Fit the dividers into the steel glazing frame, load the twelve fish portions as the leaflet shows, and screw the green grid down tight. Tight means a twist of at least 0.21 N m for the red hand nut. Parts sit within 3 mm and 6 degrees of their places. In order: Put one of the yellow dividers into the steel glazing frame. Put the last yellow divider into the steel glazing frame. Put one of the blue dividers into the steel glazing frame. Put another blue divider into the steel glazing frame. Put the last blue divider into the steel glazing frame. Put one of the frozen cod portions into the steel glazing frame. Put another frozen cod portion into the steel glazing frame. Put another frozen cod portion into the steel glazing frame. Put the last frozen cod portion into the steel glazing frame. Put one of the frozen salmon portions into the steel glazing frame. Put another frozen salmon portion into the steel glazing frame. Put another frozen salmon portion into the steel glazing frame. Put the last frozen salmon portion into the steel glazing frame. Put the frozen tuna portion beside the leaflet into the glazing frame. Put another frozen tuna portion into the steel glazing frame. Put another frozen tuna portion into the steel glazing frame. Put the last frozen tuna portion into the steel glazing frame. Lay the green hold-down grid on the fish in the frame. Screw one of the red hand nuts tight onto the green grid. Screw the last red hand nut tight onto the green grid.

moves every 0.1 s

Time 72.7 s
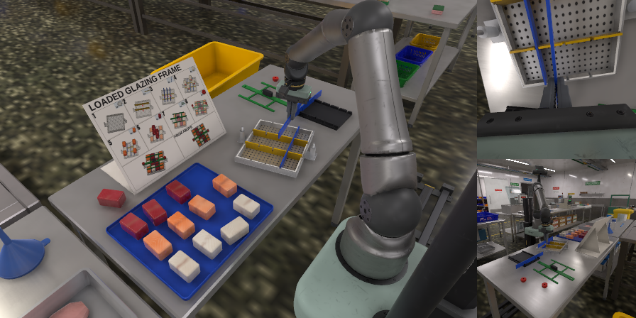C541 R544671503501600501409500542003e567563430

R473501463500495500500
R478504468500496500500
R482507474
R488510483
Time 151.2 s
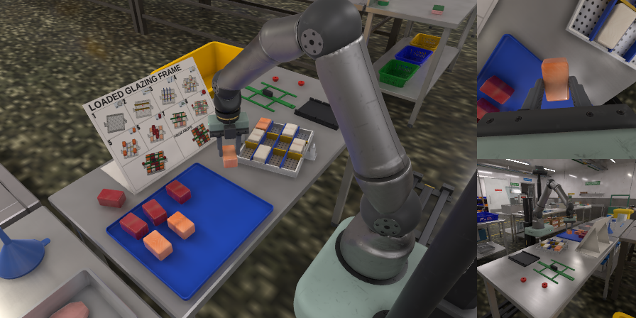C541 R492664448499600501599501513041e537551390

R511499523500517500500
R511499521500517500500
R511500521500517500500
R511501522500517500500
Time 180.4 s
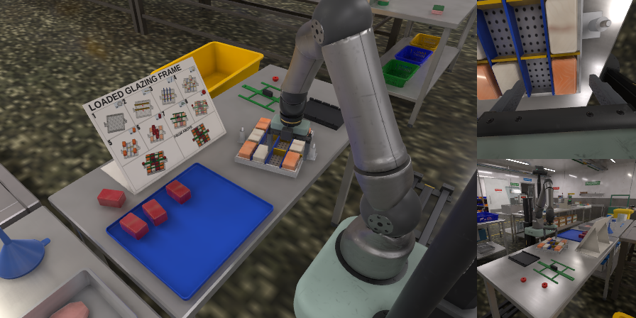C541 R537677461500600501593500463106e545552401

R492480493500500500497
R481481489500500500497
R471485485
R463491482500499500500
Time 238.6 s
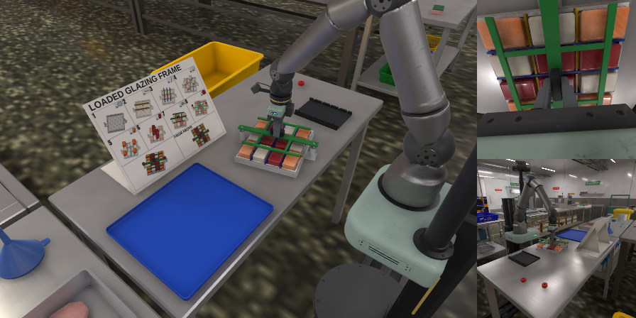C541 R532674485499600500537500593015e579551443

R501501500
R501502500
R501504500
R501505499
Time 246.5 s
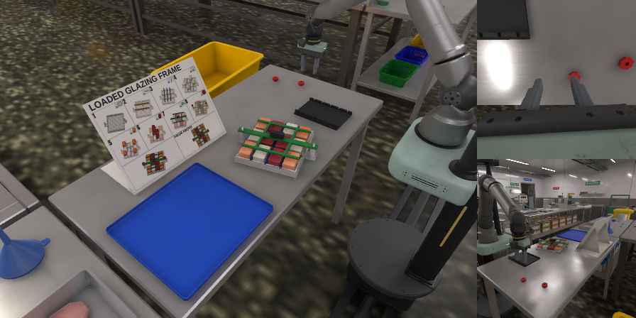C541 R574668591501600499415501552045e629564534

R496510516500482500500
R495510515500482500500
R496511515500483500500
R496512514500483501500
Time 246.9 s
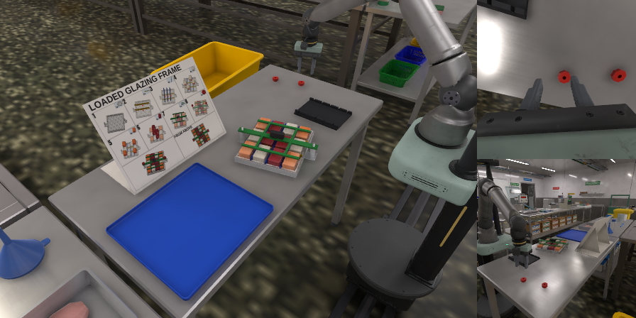C541 R572673598501600499404501527045e628570541

R498514514500482501500
R498516513500483500500
R498519510500486500500
R498522506500490500500
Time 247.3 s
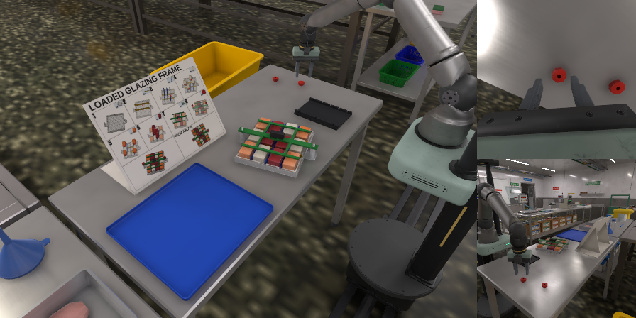C541 R571681603501600499400501504045e627577547

R499519504501495500500
R500515501
R500511500
R499510500
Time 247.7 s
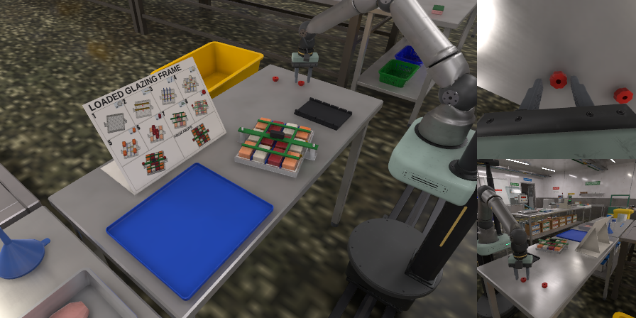C541 R571687604501600500400501501045e626581549

R499509500
R499507500
hold
hold
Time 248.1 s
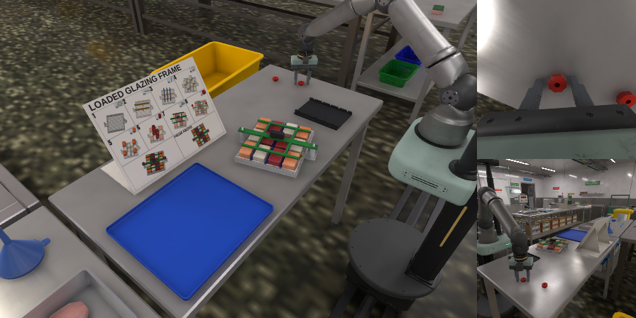C541 R570689604501600500400501501045e625582550

hold
R499500499500500500490
R498500498
hold
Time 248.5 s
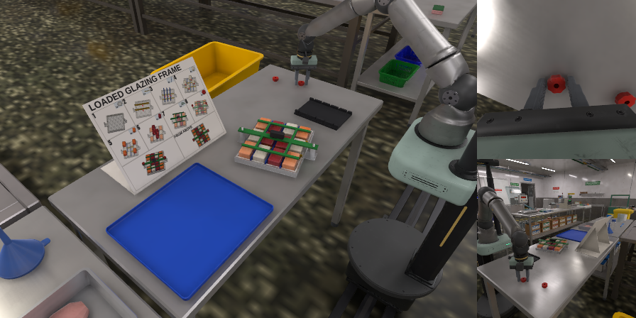C541 R570689603501600500400501501035e625582550

hold
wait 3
R500500500500500500497
hold
R500500500500500500497
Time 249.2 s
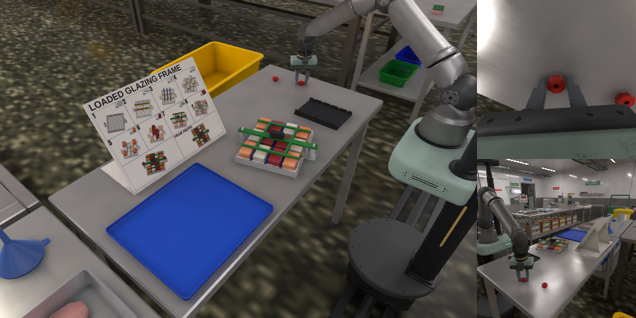C541 R570689603501600500400501501029e625582550

hold
R500500500500500500497
hold
R500500500500500500497
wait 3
R500496500
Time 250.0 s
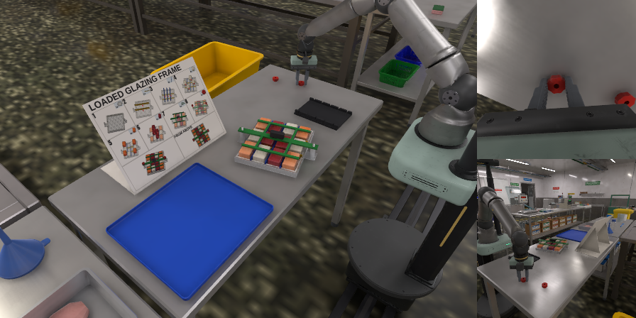C541 R570689603501600500400501501027e625582550

R500492500
R500485500
R499479499
R497473496499499500500
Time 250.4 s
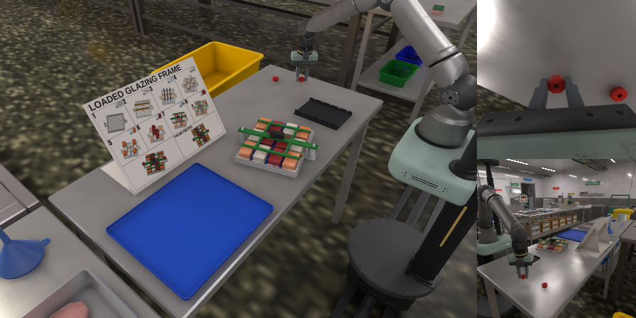C541 R570683603501600500400501501027e626579548

R493469492499498500500
R488468482500495500500
R482470472500492500500
R477477465500489500500
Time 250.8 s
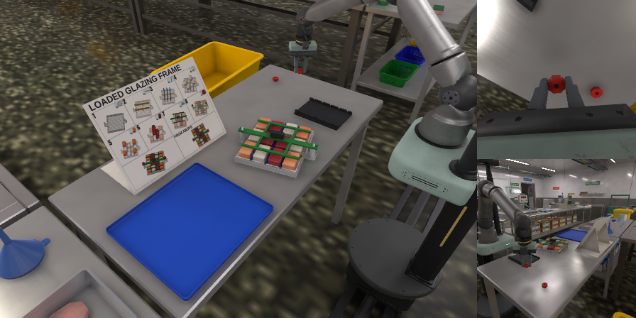C541 R565670595501600500400501494027e627572542

R474484461500486500500
R472490460500484500500
R472496460500484500500e487497484
R473499459499484500500
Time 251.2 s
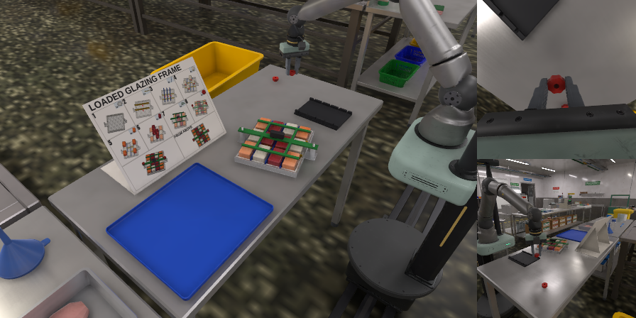C541 R553665578501600500404501471027e623569535

R473501457499483500500
R474502459500483500500
R474501460500484500500
R473500459500484500500
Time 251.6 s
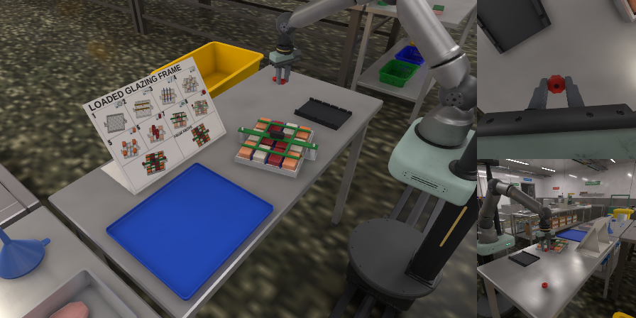C541 R541665559501600500415501448027e618569529

R473499458500483500500
R473499457500483500500
R474500458500483500500
R473500460499483500500
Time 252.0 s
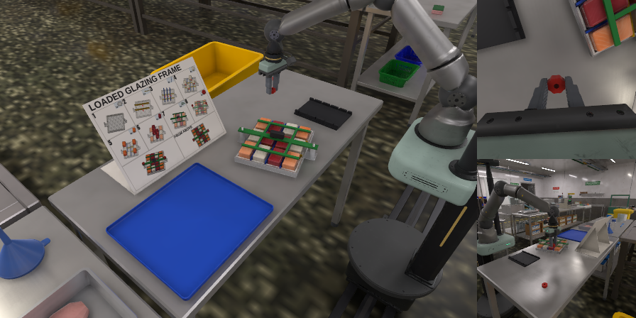C541 R529665540501600500431501427027e611572524

R472500461499484500500
R471501459500484500500
R471501457500484500500
R471500457500485501500
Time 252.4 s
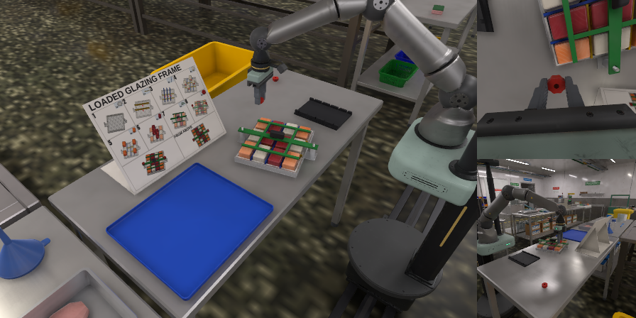C541 R516665522502600500452501412027e602578518

R471501459500488501500
R474504462500492500500
R478508466500495500500
R483511473
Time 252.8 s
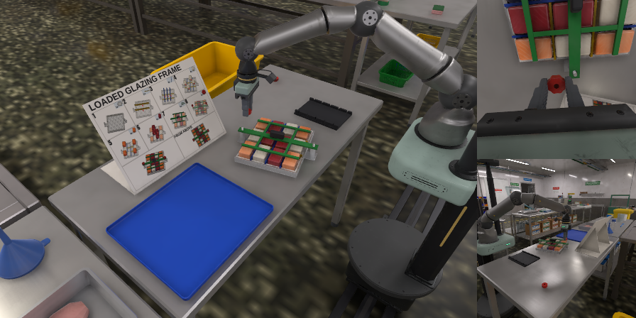C541 R505667505502600500464501407027e593587509

R487512480500499500500
R491512488
R496511494
R499508498
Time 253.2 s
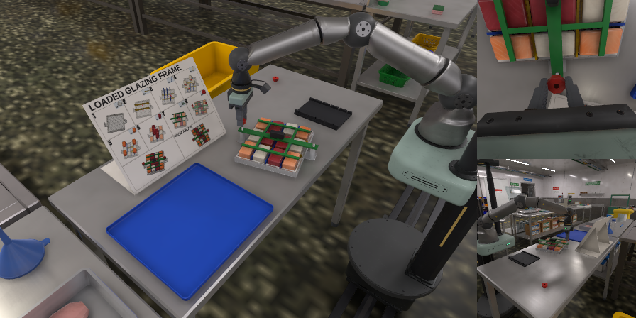C541 R501672499502600500465501406027e589593505

R500506500
R501505500
R501504500
hold
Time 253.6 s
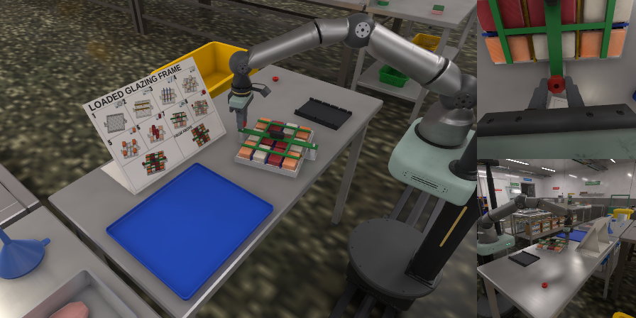C541 R501674499502600500465501406027e588593506

hold
hold
R500501500
hold
R500502500
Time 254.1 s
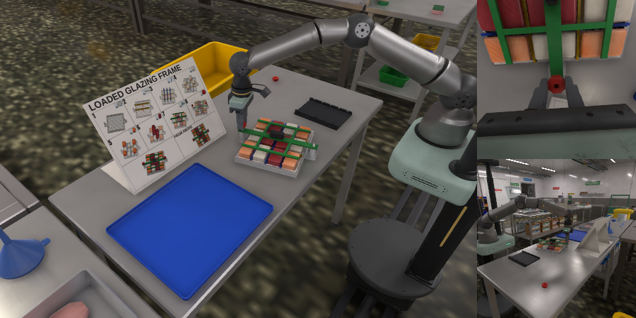C541 R501675499502600500465501406027e588593506

R500503501
R500503501
R500502501
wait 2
R500502501
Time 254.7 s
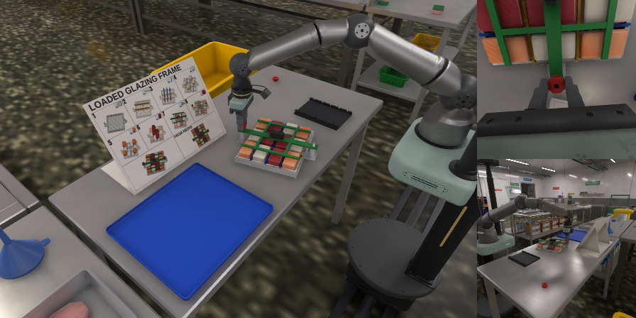C541 R501676499502600500465501406027e588594506

R501502501500500501500
R501503501
R500504501
R500505501
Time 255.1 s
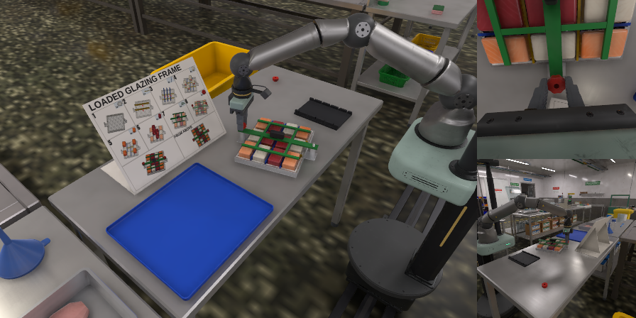C541 R501676499500600500465500406027e588593506

R500506501
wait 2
R500505501501507500500
R500504501501516500500
R501504501500524500500
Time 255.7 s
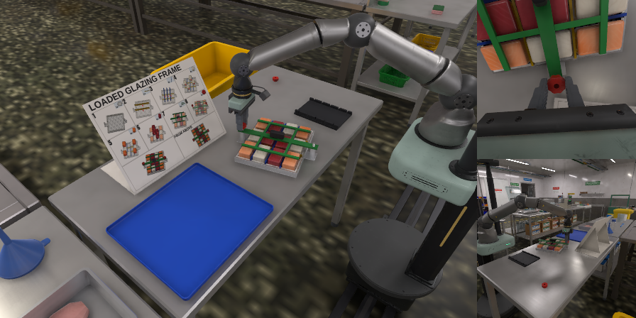C541 R501676499500600500451500413027e588593505

R501504501500532500500
R501504501500541499500
R500504501500547499500
R500504501500550500500
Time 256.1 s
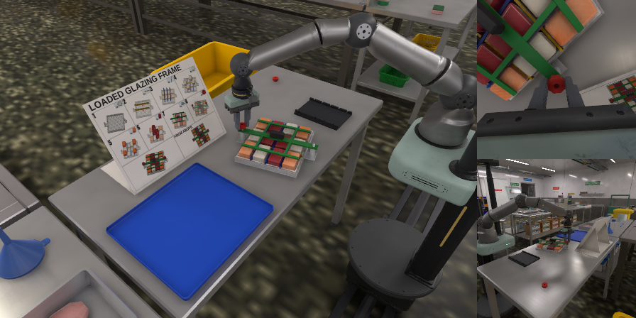C541 R502676499500600499409500459027e588592502

R500504501500552500500
R500504501500553499500
R500504501500553499500
R500504501500553500500e498498485
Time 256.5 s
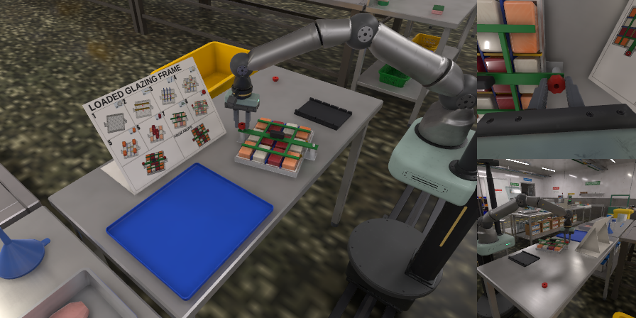C541 R502676498500600499407500537027e588591498

R500504501501552500500
R500504501500552499500
R500504501500553499500
R500503501500552500500
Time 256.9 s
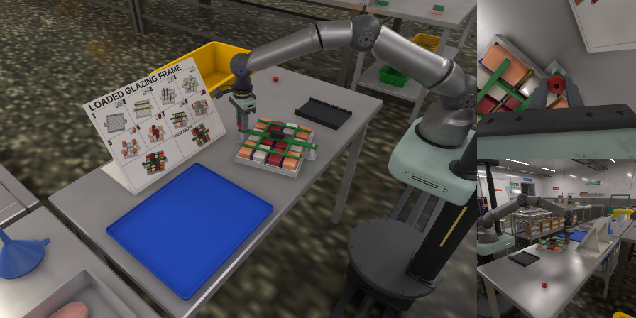C541 R502676498499600499453501588027e588590492

R500503501500550500500
R500503501501544499500
R500504500501536499500
R499504501500528500500
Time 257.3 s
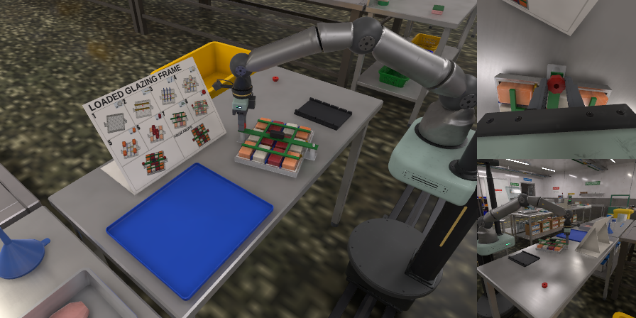C541 R502676497499600500522500598027e587591489

R499504501500520500500
R499503501500511500500
hold
hold
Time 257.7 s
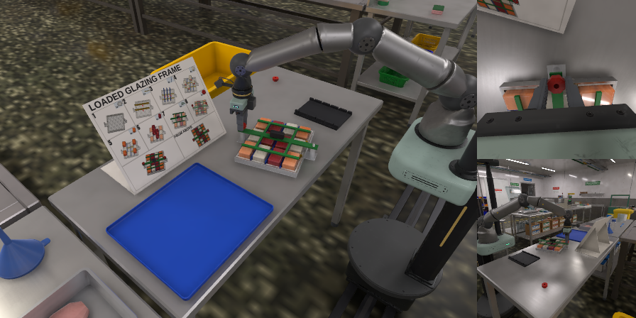C541 R502676497499600500535501594027e587591488

R499504501500507500500
R499504501500514500500
R499504501501522500500
R500504501500530500500
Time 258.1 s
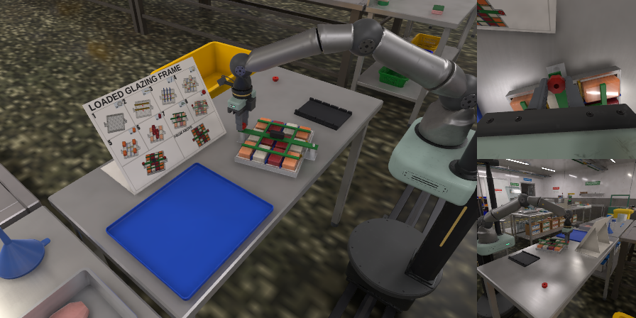C541 R501676497499600500558500582027e587591486

R500504501500539500500
R500504501500545500500
R500504501500548500500
R500504501500550500500
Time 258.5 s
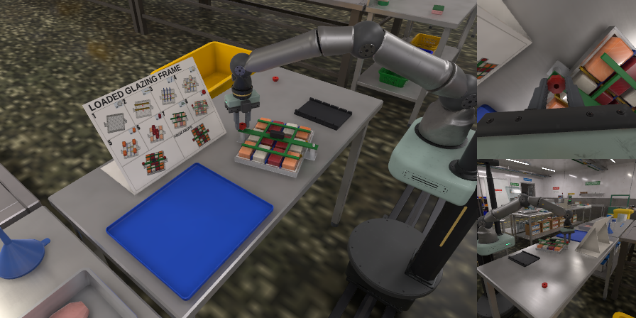C541 R501676497499600500596501527027e587591483

R500504501500550500500
R500504501500549499500
R500504501500549499500
R500503501501550500500
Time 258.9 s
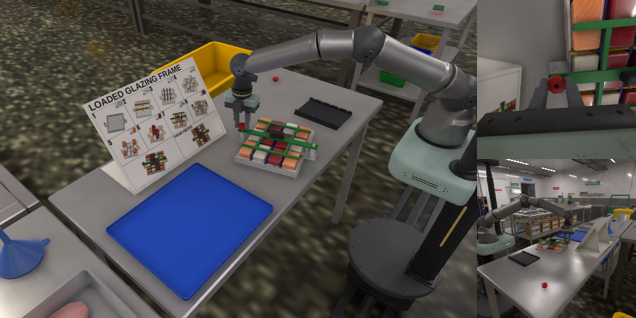C541 R501676498500600500589500454027e586593479

R500503501501550500500
R500503501500550500500
R500503501500549500500
R500503501500547500500e498507488
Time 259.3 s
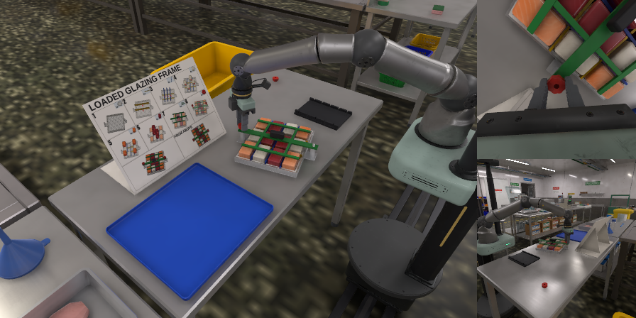C541 R501676498500600500534500406027e586594476

R500503501500541500500
R500503501501534500500
R500503501500526500500
R500503501500519500500
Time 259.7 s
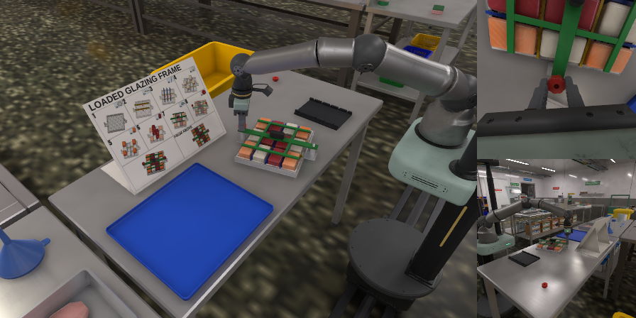C541 R501676498500600500488500401027e586596472

R500503501500510499500
hold
R500503501501501500500
hold
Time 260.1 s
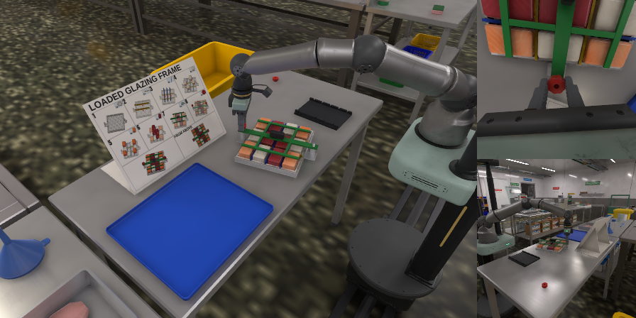C541 R501676498500600500482500402027e585597472

hold
R500503501500500500510
hold
hold
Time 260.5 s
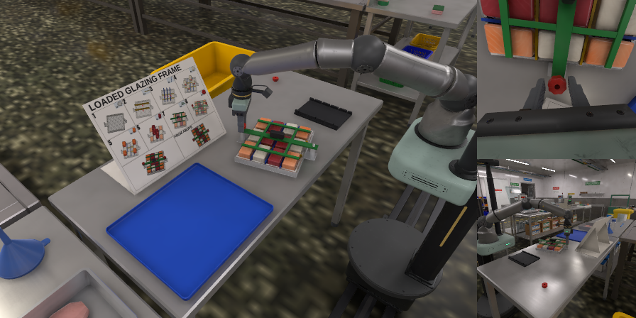C541 R501677499500600500482500402037e585597472

hold
R500500500
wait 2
R500499500500493500500
R499498500500484500500
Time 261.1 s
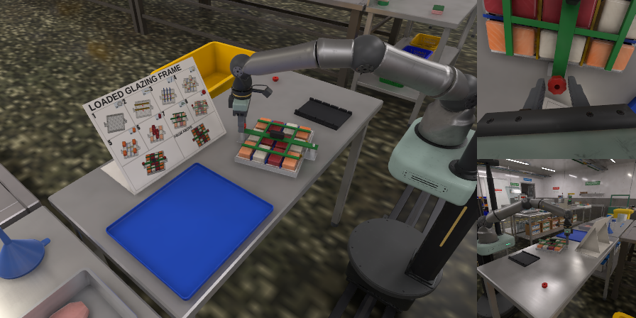C541 R501677499500600500490500401037e585597472

R500498500500475500500
R501499499500467500500
R501500499500459500500
R500500500500453500500
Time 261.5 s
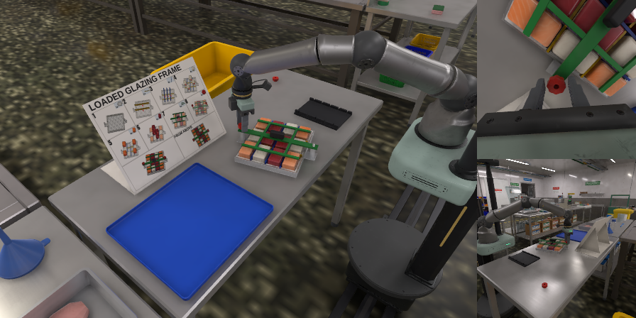C541 R501676498500600501544501410037e586595474

R499500500500450500500
R500500500500449500500
R500500500500449500500
R500500501500449500500
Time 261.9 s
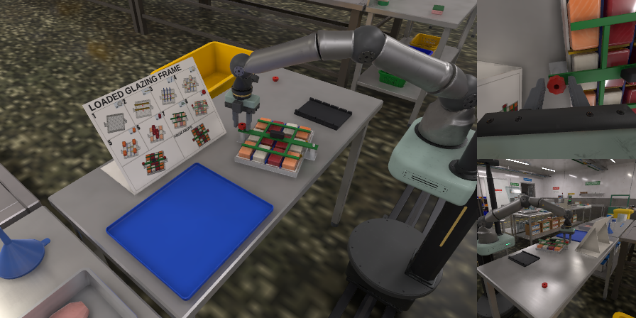C541 R501676498500600501594501467037e586593479

R500501500500449500500
R501501499500449500500
R501500500500449500500
R500499501500449500500
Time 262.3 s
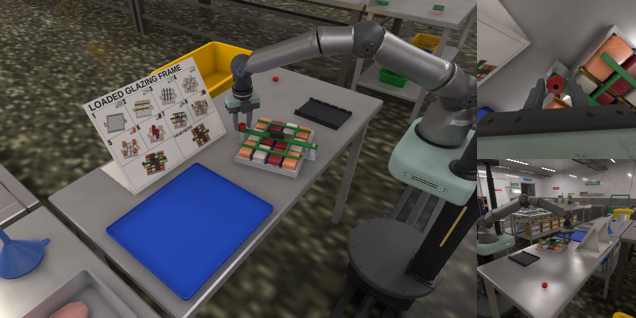C541 R501677497499600500590501543037e587591483

R500499501500450500500e500499507
R500500500500450500500
R500500499500449500500
R500500501500449500500
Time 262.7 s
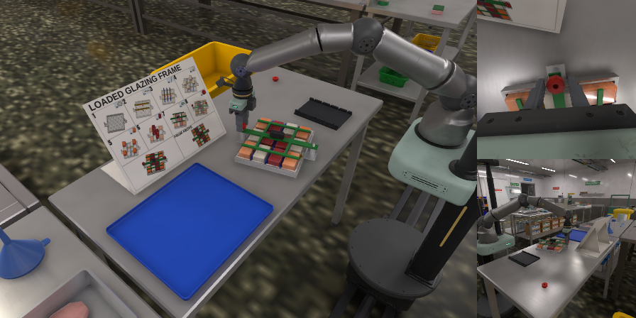C541 R502676497499600500533501594037e587590487

R500500500500450500500
R500500500500449500500
R500500500501449500500
R500500500501449500500
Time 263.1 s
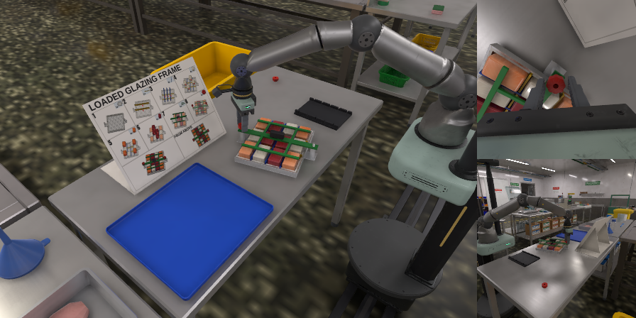C541 R502676498499600500457500590037e588590492

R501500500500449500500
R501500500500450499500
R500500499500450500500
R499500499500449500500
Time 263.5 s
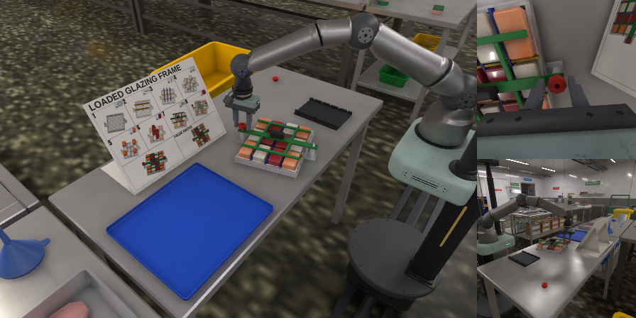C541 R502676498500600499406500534037e588590496

R500500501500449500500
R500501500500449500500
R500501500500449500500
R500500500500449500500
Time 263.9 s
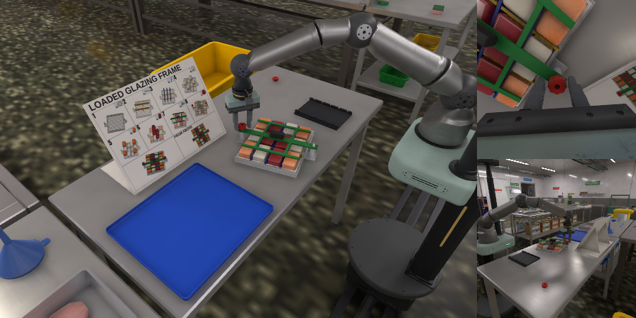C541 R502676499501600500409500457037e588591501

R500499500500450500500
R500500500500451500500
R500500501500456500500
R500500501500463500500
